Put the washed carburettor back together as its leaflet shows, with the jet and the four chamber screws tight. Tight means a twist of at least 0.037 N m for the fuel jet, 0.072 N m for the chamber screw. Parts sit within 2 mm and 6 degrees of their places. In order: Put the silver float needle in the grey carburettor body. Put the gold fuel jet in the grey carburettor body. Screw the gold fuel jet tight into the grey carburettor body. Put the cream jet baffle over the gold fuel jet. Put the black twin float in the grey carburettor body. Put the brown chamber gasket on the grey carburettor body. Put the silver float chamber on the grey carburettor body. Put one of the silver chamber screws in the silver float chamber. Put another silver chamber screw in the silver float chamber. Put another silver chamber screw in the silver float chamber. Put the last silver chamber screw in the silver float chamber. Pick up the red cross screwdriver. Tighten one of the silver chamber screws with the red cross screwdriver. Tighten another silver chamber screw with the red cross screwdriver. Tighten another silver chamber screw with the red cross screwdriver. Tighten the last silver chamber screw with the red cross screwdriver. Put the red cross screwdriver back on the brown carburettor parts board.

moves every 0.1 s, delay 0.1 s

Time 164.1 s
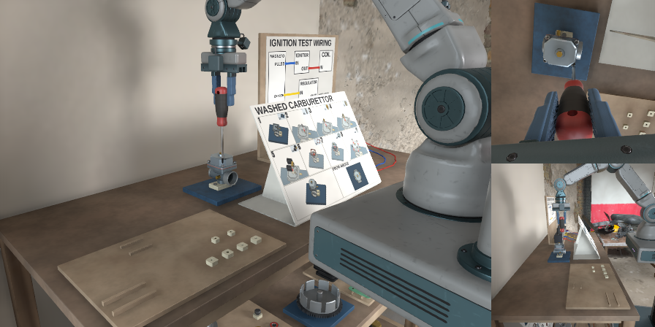C517 R485537504500600499591500458031e549449452

R495500500500437500500
R495499499500437500500
R495500497500438500500
R495500496500438500500
R497500494500438500500e508507513
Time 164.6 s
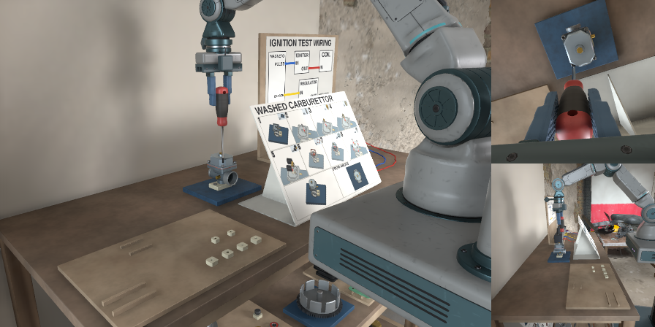C517 R482537505501600499579500562031e552453459

R498501494500437500500
R500500495500438500500
R500500495499438500500
R501499495500438500500
R503500496500437500500e513508513
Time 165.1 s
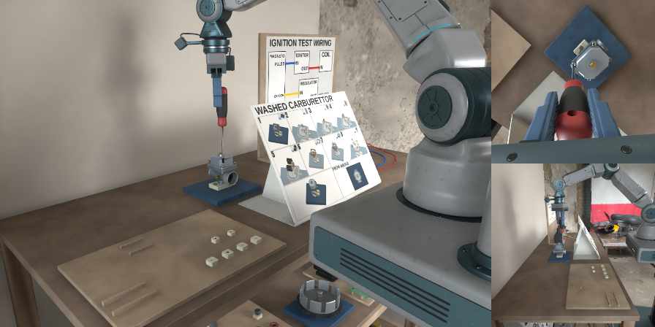C517 R481537502501600500482500598031e557456464

R504500496500437500500e515509514
R505500497500438500500
R505500498500438500500
R505500498500442500500
R504506499500462500500
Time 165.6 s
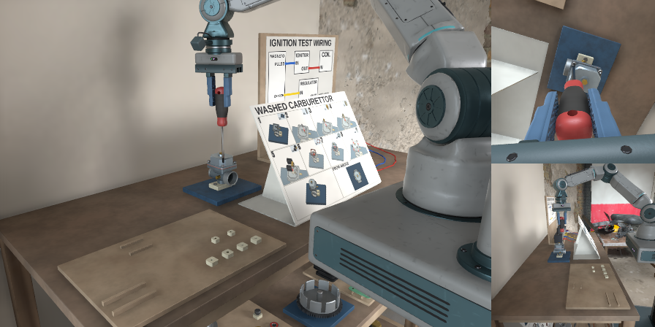C517 R482537500500600501404500528031e563460471

R502510500500484500500
R500508501
hold
R500507501
hold
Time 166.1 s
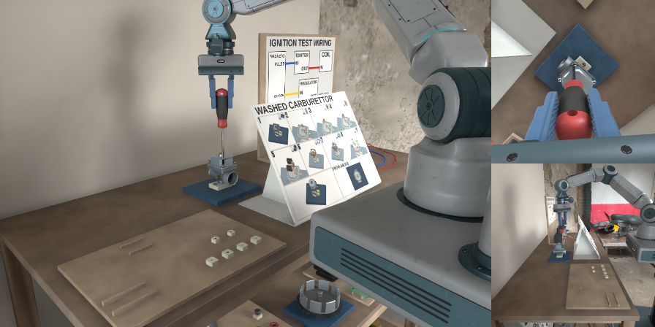C517 R483538499500600501400500494031e565461473

hold
R497507501499525500500e495501499
R495508502499549500500
R494508502499562500500
R495508503500564500500
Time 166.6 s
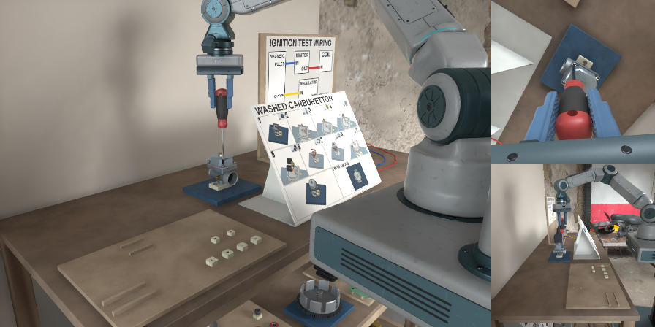C517 R482538500500600501403500525031e563461471

R496507503500564500500
R497508504500564500500e488495491
R498508505500564500500e489497493
R499508507500564500500
R500508507499564500500
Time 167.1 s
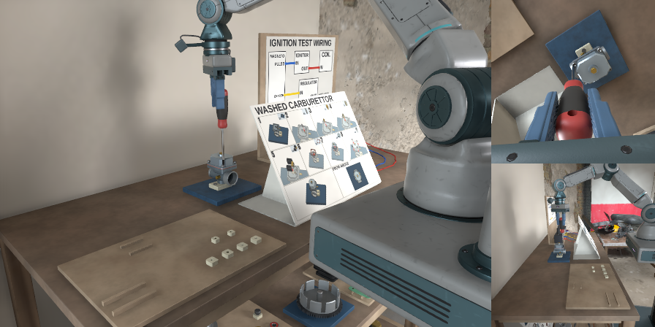C517 R481538502501600501478500597031e557457465

R501508506500564500500
R503508505500564500500
R504508504500564499500
R504507503500564499500e493495490
R505507502500564499500
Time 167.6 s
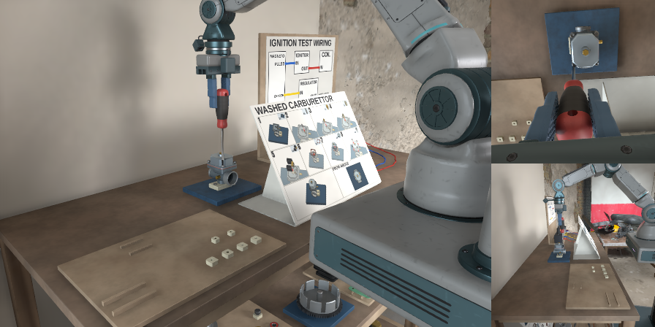C517 R482538504500600499576501565031e552453460

R506507501500564499500
R506506501500564499500
R505506499499564499500
R505506498499564499500
R505506496500564499500
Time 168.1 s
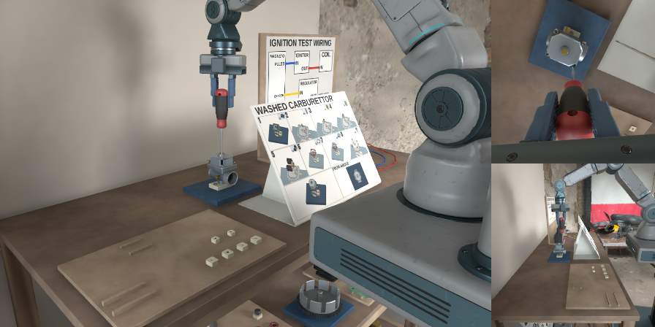C517 R485539504499600499592501462031e549450453

R504507495500564498500e491495487
R503507495499564498500
R502506496499560499500
R501500496499540499500
R500494498499513499500
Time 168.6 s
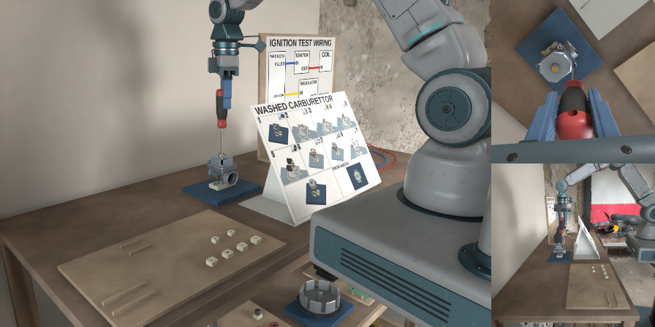C517 R486539502498600500502500400031e545446445

R500493502499480499500
R500495505500454500500
R498499506500441500500
R496500505500438500500
R496500504500438500500e509507517
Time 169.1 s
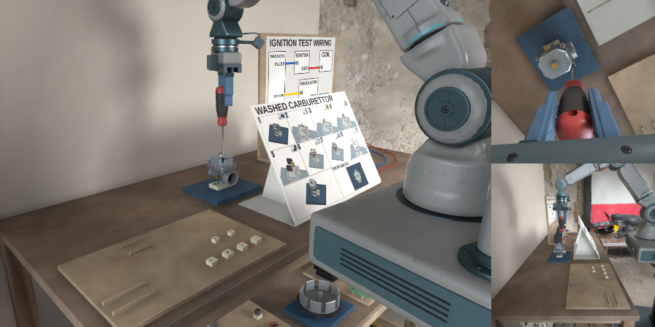C517 R486537503499600499547500411031e547447448

R496500503500437501500
R495500502500438501500
R494501500500438500500
R494501499500438500500
R496500498500437500500
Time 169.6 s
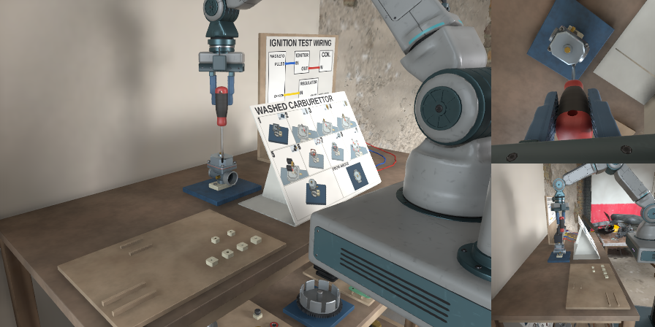C517 R484537505500600499600500500031e550451455

R497500498500437500500e508507514
R496500497500438500500
R496501496500438500500
R497501494500438500500
R499500493500438500500
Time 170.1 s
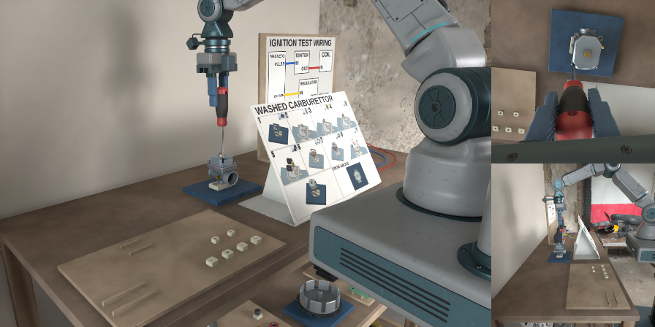C517 R481537504501600500545500589031e554454461

R500500494500438500500e511507512
R501500495500437500500
R503499496500437500500
R504500495500438500500
R504500495500438500500
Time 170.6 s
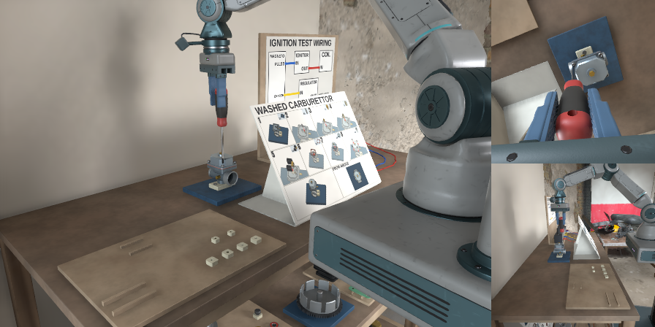C517 R481537501501600501441500581031e559457466

R505500497500438500500e515510514
R505500499500441500500e515512515
R504505500500462500500
R501509500500484500500
R499508499
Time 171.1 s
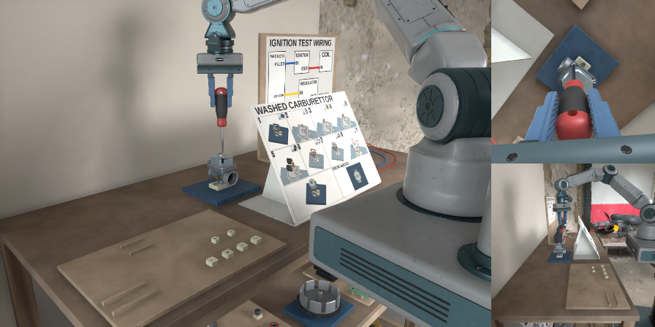C517 R483538499500600501400500497031e565461472

hold
hold
hold
R499505501499525500500
R497506501499549500500
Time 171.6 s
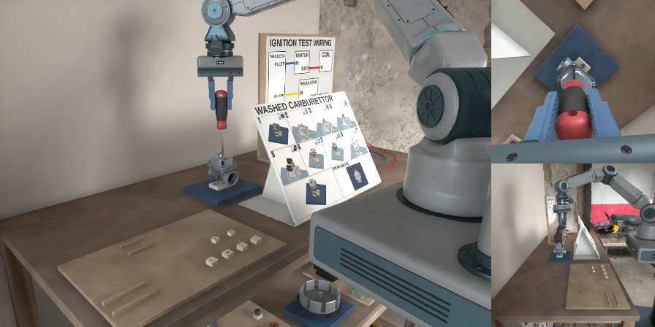C517 R483539499500600501400500496031e565462473

R496507502499562500500
R496507503499563499500e485494490
R497507505499564499500e485497492
R498507505499564499500e486497492
R499507506499564499500
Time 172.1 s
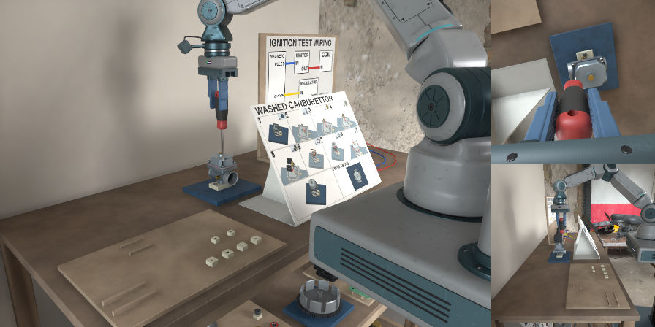C517 R481539501500600501447499585031e559457467

R500507506499564499500
R501507505499564499500
R502507504500564499500
R503507504500564499500
R504506504499564499500e492497492
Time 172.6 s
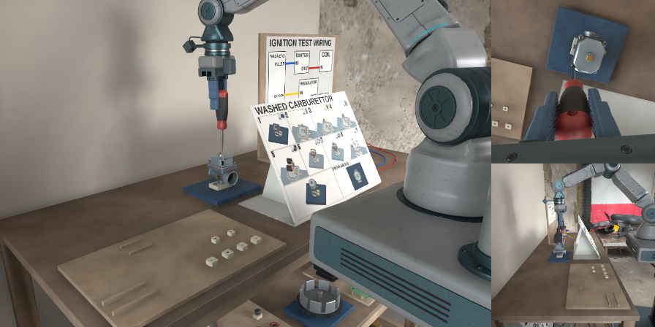C517 R482539504500600500561500579031e552454460

R505506504499564500500e494497492
R505506502499564500500e494495491
R506506501500563500500
R505506500500563499500
R505506499499564499500
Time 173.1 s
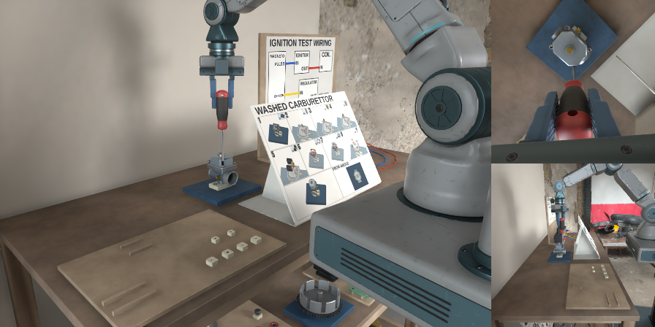C517 R484539505499600499600501494031e550451456

R505506498499564499500
R505506496500564499500
R504506495500564499500
R502505495500564499500e492496486
R501504496500560499500
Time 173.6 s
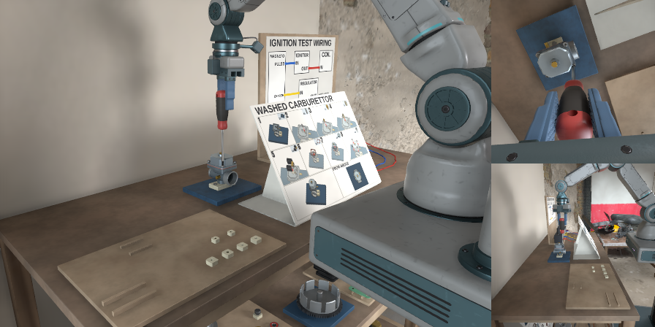C517 R486539502499600499530500404031e546447447

R500499498500539499500
R500493500500513500500
R500492502500480500500
R500494504500454500500
R498499504500441500500
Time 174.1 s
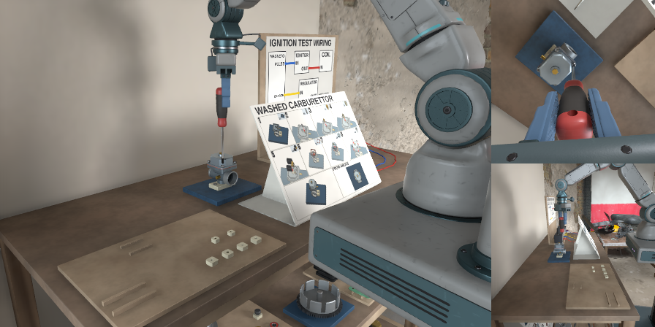C517 R486537502499600499516499401031e545446445

R496500505500438500500
R496499503500438501500
R496499503500438501500e509506516
R495500502500438500500e509507517
R495501501500437500500
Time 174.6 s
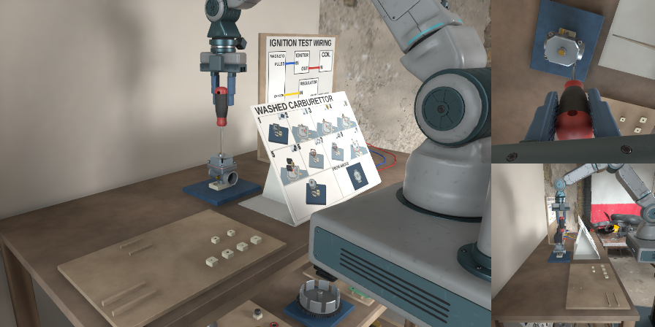C517 R485537504500600499595500468031e549449452

R494501500500437500500
R495500499500438500500
R496500497500438500500
R497500496500438500500
R497500495500438500500
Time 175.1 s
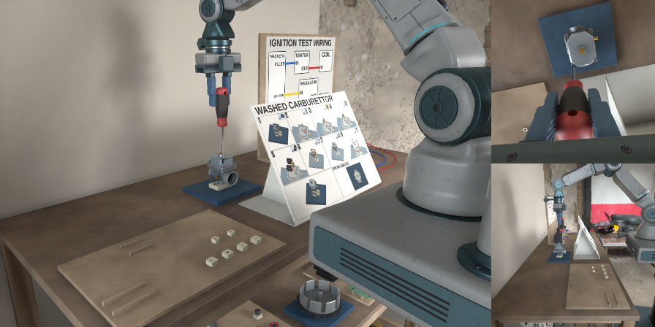C517 R482537504501600499572500570031e552452458

R497500495500438500500e509508513
R498500495500437500500
R501500495500437500500
R502500495499438500500
R502499495500438500500
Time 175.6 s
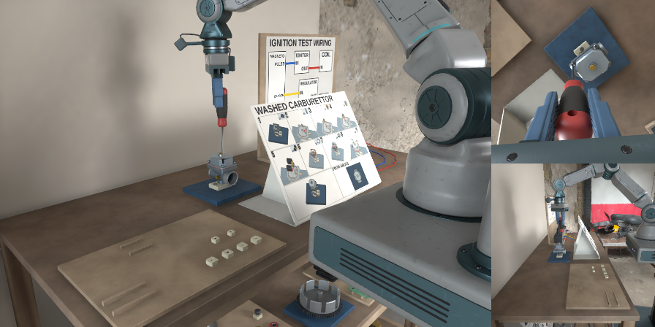C517 R481538501501600500460500592031e557456465

R503499496500438500500e514507512
R505499496500437500500e515508513
R506500497500437500500e516509514
R505502498500442500500
R503506499500462500500
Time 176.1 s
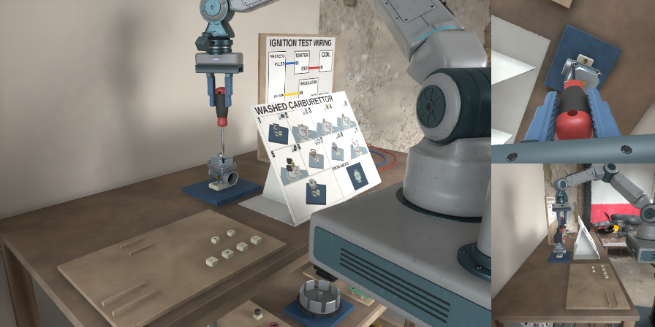C517 R483537499500600501402500518031e563459470

R502510500
R501509500500497500500
R501505500
hold
hold
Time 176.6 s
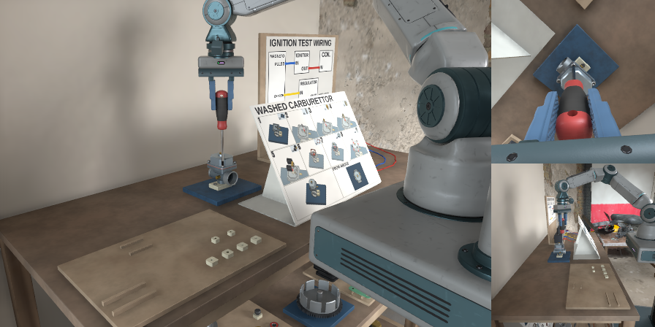C517 R483539499499600501400499494031e565461472

R498505500499525500500
R496506500499549500500
R494506501499563499500
R494506502499564499500e484495490
R496506503499564500500e486497492
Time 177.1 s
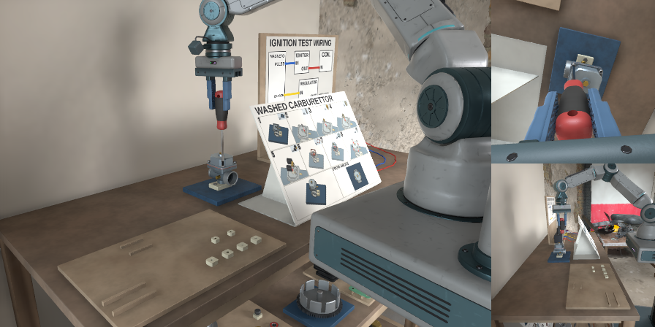C517 R481539500500600501417499555031e561458469

R497506504499563500500
R498506505499564500500
R498506505499564500500
R500506505499564500500
R501506505499564500500
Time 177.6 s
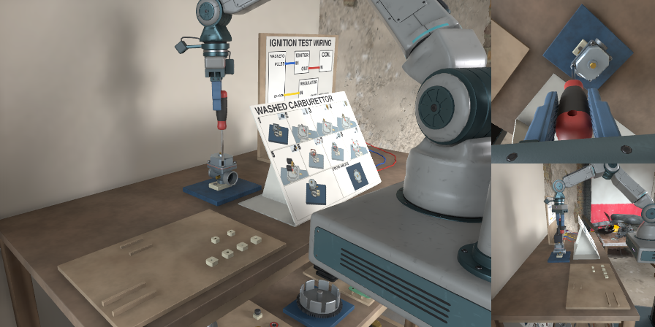C517 R481539503501600501510499599031e555455463

R502505505499564500500e493497493
R504505504500564500500
R505505503500564500500
R506505502500564500500
R506505500500563500500
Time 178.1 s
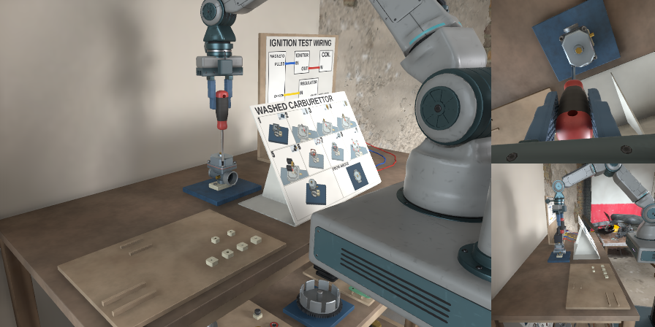C517 R483540505500600499597500526031e550452457

R505505499500563500500
R505505498499564499500
R504505497499564499500e493495488
R504506496499564499500e493495488
R503506495500564500500e492496487
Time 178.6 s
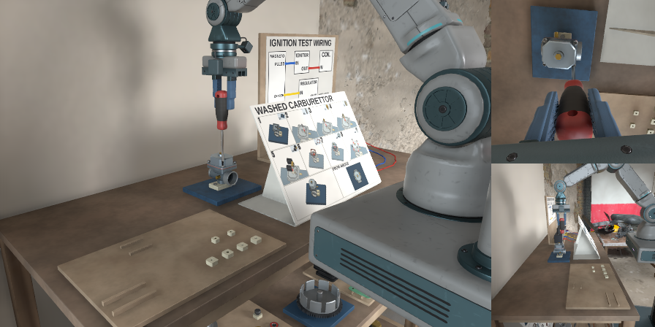C517 R486540504499600499575500434031e547449451

R502506495499564500500
R501505495499560499500
R500499497499539499500
R500493500500513499500
R500492503500480500500
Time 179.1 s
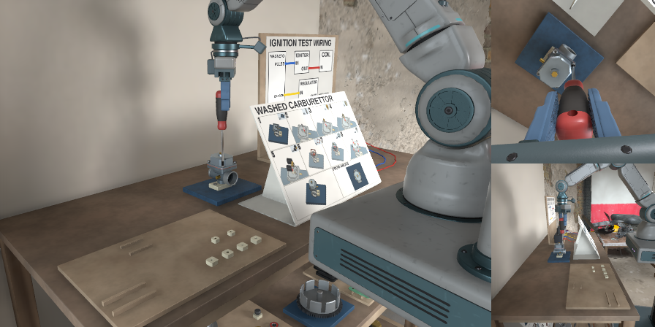C517 R486539501499600500497500400031e544447444

R501494505500454500500
R499499505500441500500
R497500504500438500500
R496500502500438501500e509505516
R496500502500437501500e509506517
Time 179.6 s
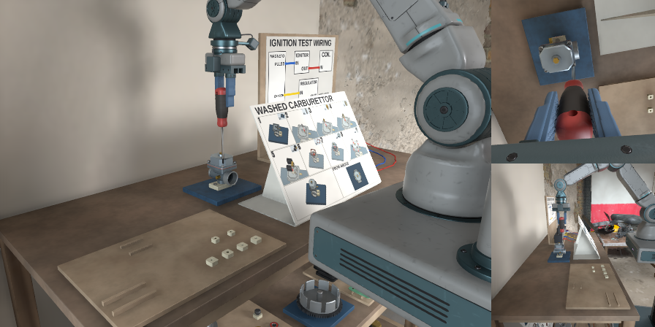C517 R486538504500600499573500431031e547448448

R495501503500438500500e507508517
R494500502500438500500
R494500499500438500500
R494499498500437500500
R495500497500437500500
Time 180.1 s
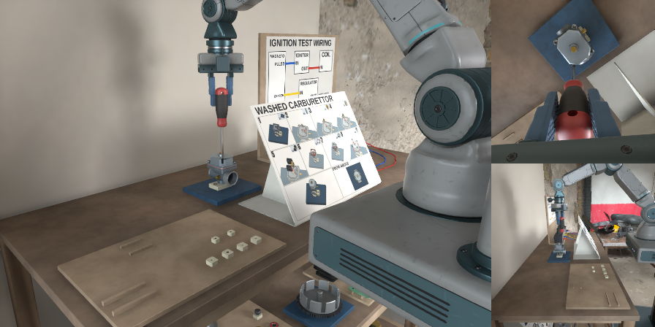C517 R483538505500600499594500533031e550451456

R495501496500438500500
R497500496500438500500
R498500494500438500500e509506512
R499499494500438500500e511506513
R501499494500438500500
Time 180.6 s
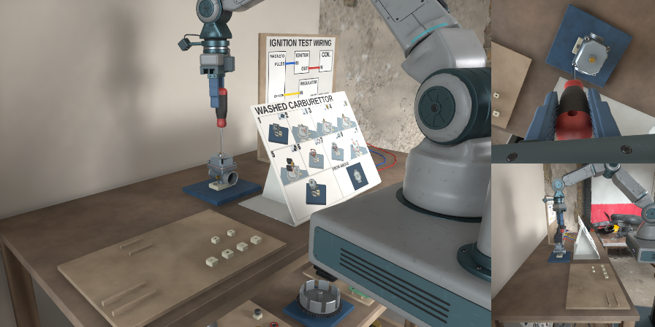C517 R480538502501600500503500600031e555455462

R502500494500437500500
R503500494500437500500
R504500496500438500500
R505500497500438500500e515509514
R505500499500438500500
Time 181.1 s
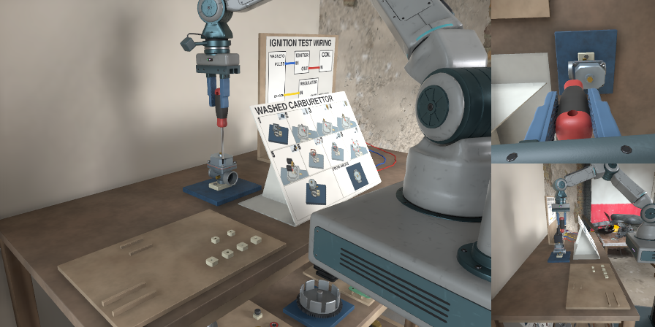C517 R481538500500600501418500558031e559456466

R504501500500441500500
R503505500500462500500
R502509500500484500500
R501507500
R501504500
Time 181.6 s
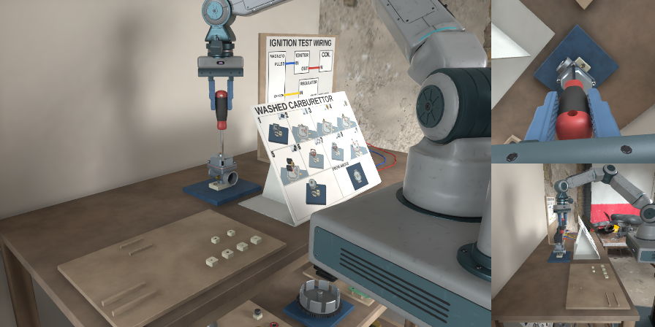C517 R483540499499600501400499494031e565460472

hold
hold
R498504501499525500500
R496505501499549500500
R495506502500563499500
R495506502500564499500e484495490
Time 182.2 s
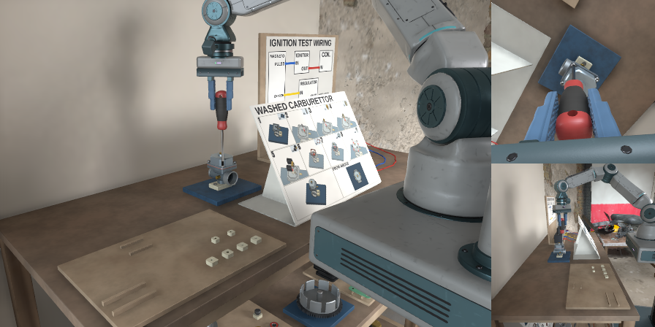C517 R482540500499600501406499535031e561458468

R496506504499564499500
R497506505499563500500
R498506504499564500500
R499506504500564500500
R500506505499564500500
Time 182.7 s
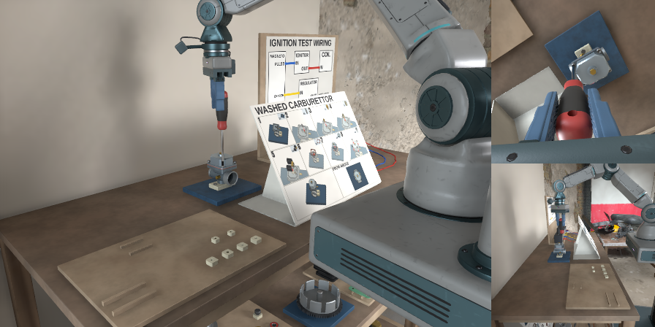C517 R481540502501600501478500597031e555456464

R502506505499564500500e491498493
R503506505499564500500e492497493
R504506504499564500500e492496492
R504506503499563500500e491495490
R504506502500563499500e492496489
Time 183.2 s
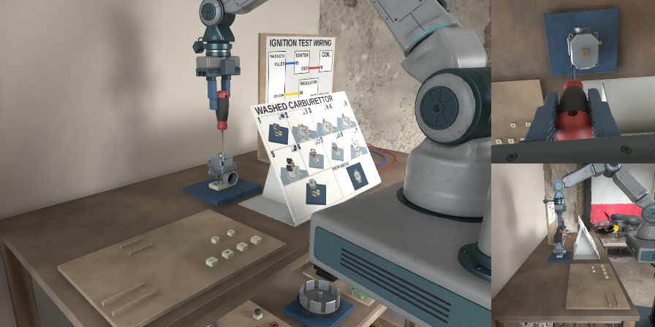C517 R482540505500600499583500555031e551452458

R504506500500564499500e492495488
R505506499500564500500
R505506498500564500500
R504505498500564500500
R503505497499564500500
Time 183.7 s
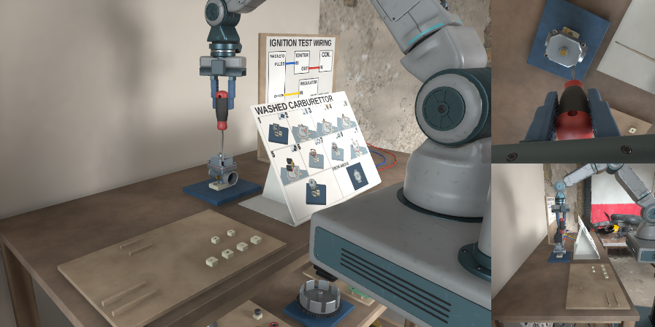C517 R485540504499600499592500462031e548450452

R503505496500564500500
R502505495500564500500
R501504495500560500500
R500499498500539500500
R500493500500513500500e501498499
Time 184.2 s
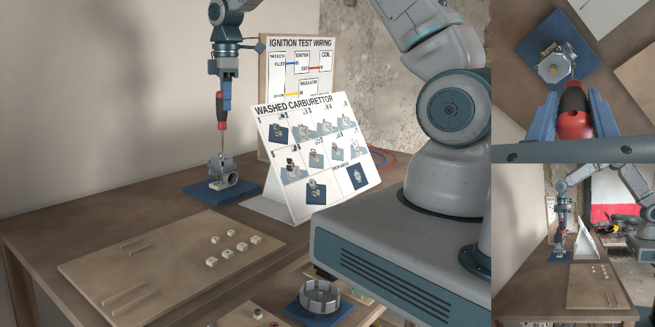C517 R486540502499600500510500400031e543447444

R500492503500480500500
R500495505500454500500
R498499505500441500500
R496500504500438500500
R496500503500438500500
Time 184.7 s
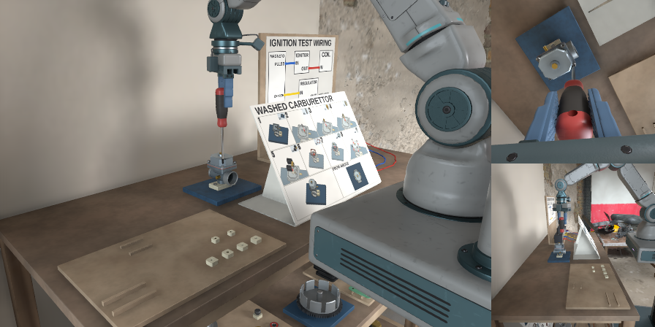C517 R486538503499600499547500412031e546447447

R496500502500438500500
R495500501500438500500e508507516
R495500500500437500500
R495500499500437500500
R494500498499438500500
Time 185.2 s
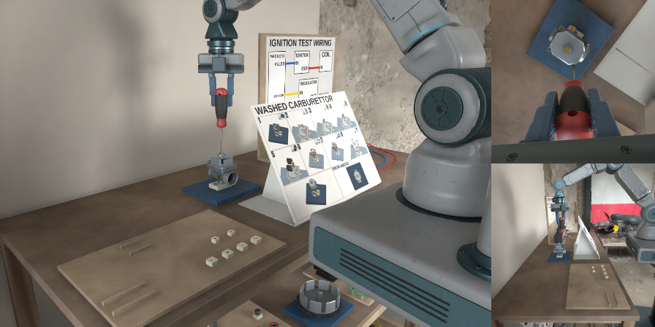C517 R484538505500600499600500501031e549450454

R495500497499438500500
R496500497500438500500
R497500496500438501500
R498500494500437500500e510506512
R500500495500437500500
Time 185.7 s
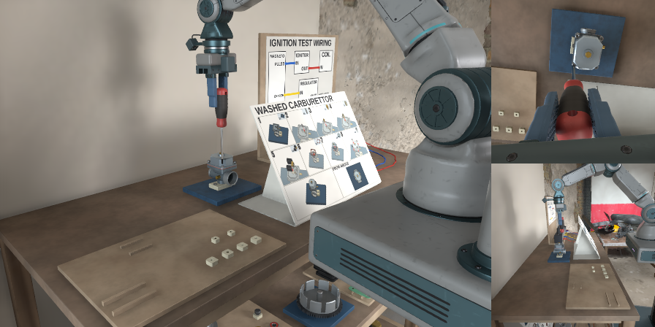C517 R481538503501600500545500589031e552453459

R501500495500438500500
R502500495500438500500
R502500495500438500500
R503500496500438500500e514507513
R505500496500438500500
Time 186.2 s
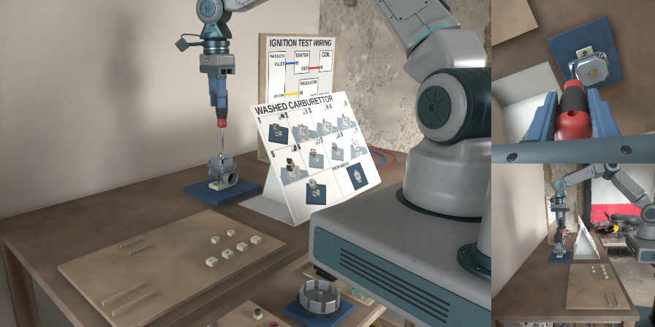C517 R481538500501600501433500574031e559456466

R505500498500437500500
R504501499500441500500
R503506500499462500500
R501509500499485500500
R500507500500497500500
